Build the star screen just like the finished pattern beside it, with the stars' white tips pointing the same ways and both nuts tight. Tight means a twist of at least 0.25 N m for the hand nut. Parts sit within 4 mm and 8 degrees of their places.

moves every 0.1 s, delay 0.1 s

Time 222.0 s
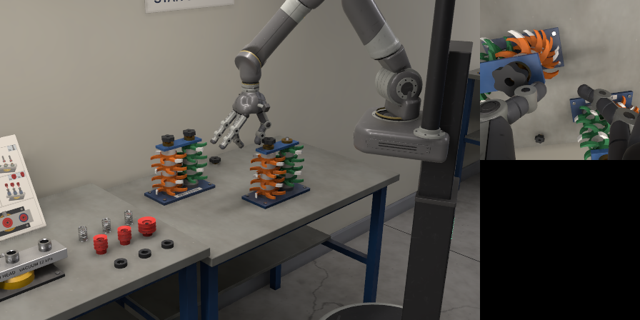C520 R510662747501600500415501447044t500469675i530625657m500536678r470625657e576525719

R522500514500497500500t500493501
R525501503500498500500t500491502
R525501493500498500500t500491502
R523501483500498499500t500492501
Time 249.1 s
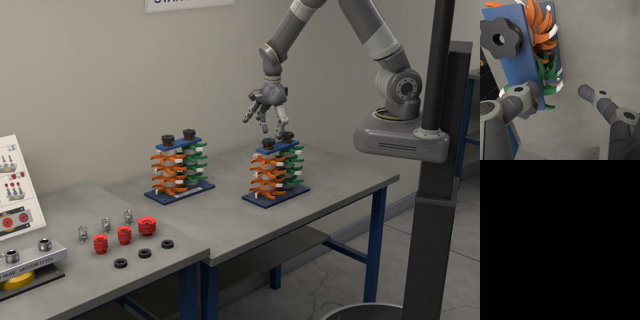C520 R530663777501600500443501582055t500459676i530625657m500537678r470624657e575525721

R520500517500492501500
R524500507501492500500
R524500497501493500500t500497500
R520500487500493500500t500495501
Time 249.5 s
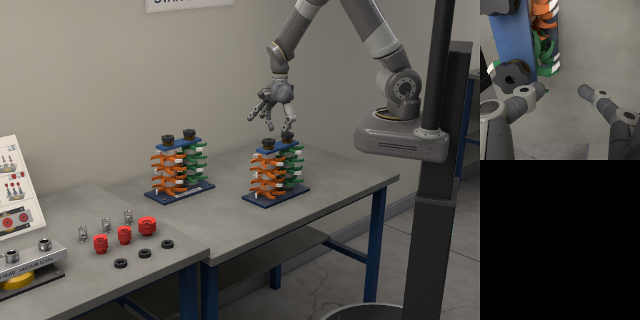C520 R537662783500600500435500576047t500467675i530625657m500537678r470624657e577524727

R516501480500493500500t500493501
R507501474500493500500t500491502
R497501471500493500500t500490502
R487501470499494500500t500490502
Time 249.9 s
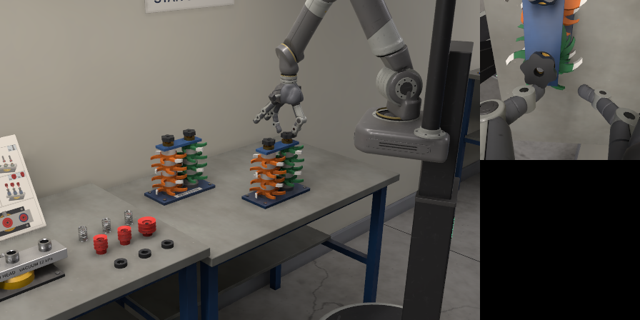C520 R544663777500600500427500569050t500463675i530625657m500537678r470624657e585520726

R479500476500494500500
R477500486500494500500
R477500494500494500500t500504499
R476500502500494500500t500506499
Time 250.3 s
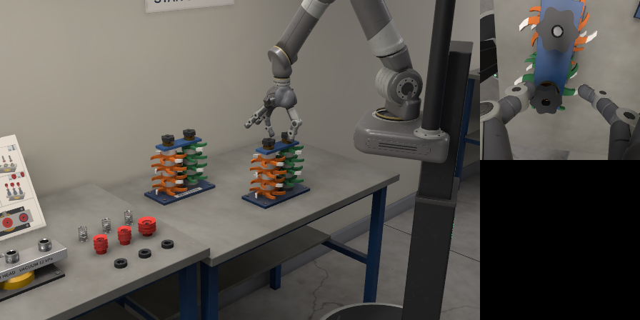C520 R536663767500600500421500561061t500453677i530625657m500537678r470624657e584520722

R476500509500493500500t500508499
R482500518500493501500t500509499
R491500524500493501500t500510499
R502499525500492501500
